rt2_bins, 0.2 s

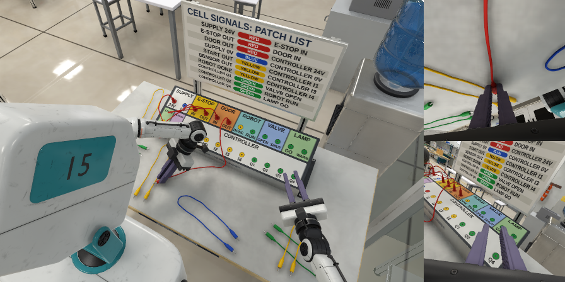R 571 -282 172, 85 49 -17, 52 -80 29, 23. L 428 164 20, -51 36 -78, -58 -82 0, 11. Base. Camera 15 -272 981, 55 29 -79, 47 -88 0

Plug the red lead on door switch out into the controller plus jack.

0 128 128 128 128 128 128 209 129 128 134 128 128 128 255 128 128 128
